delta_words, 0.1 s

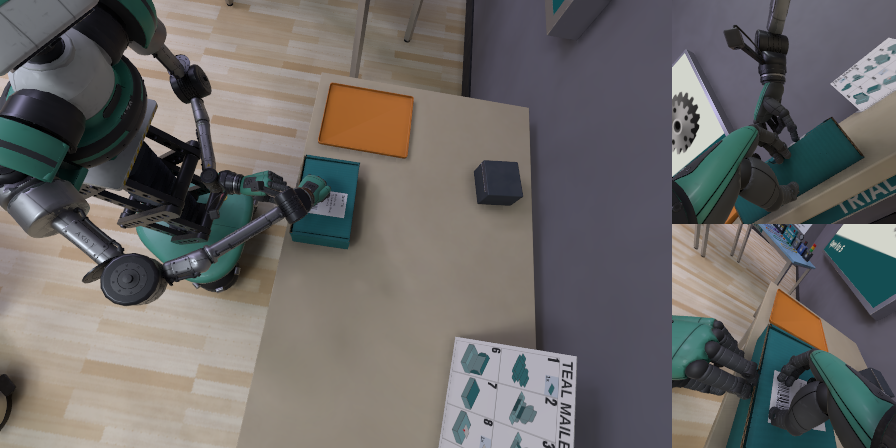R -27 887 380, 3 100 0, 42 -1 91, 37, tips 15 21 125, 23 72 125, 6 73 125, -9 40 66, -21 39 59. L -95 924 390, 81 57 -12, -57 82 7, 34, tips 15 -22 124, 23 -71 125, 6 -71 125, -10 -41 66, -22 -39 59. Base. Camera 1756, 5 94 33, 100 -5 0

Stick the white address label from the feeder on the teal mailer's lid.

R left 2 down 5 tipaway 0 open 1t503498500i501501501m500500500r500500500l500500500 L right 1 near 1 tipaway 0 open 1t500500500i501499500m500499500r500500500l500500499 B500500500
